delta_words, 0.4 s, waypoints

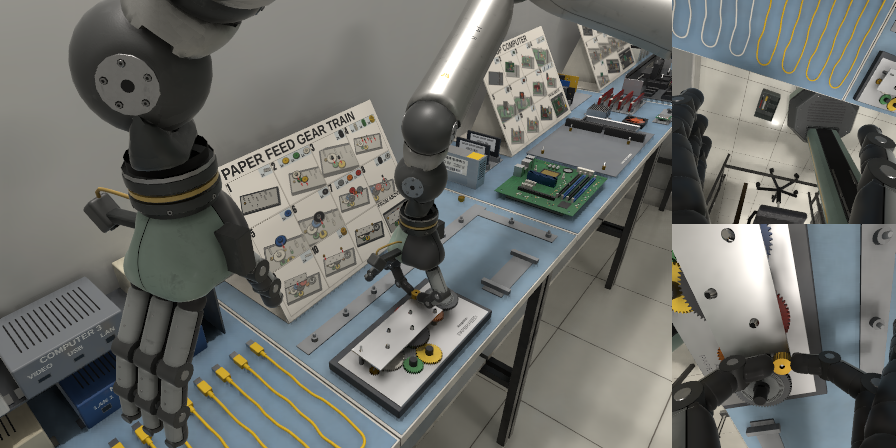R 107 571 631, 0 100 0, -63 0 78, 11, tips 0 -17 129, 23 92 138, 0 12 130, -23 93 137. L -115 306 286, 0 100 0, 49 0 87, 126, tips 0 76 145, 23 -74 147, 0 -74 147, -23 -74 147. Base. Camera 1426, -3 55 84, 100 5 0

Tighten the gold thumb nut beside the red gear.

R away 1 cw 39 close 11t500502499i500499501m500496498r500495503 L right 0 B500500500
